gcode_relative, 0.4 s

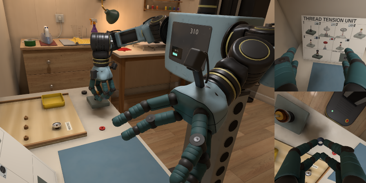R 377 -168 91, -1 0 -100, -50 86 0, 9, tips 19 -12 131, 19 14 130, -19 6 129, -19 -7 129. L 480 361 250, 88 9 -47, 11 -99 0, 112, tips 19 66 131, 19 -66 131, -19 -66 131, -19 66 131. Base. Camera 603 543 428, -44 -81 -38, -89 46 6

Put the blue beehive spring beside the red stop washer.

T1 G91 G1 X1.3 Y23.9 Z-30.7 A0.0 B0.0 C0.0 S0.0
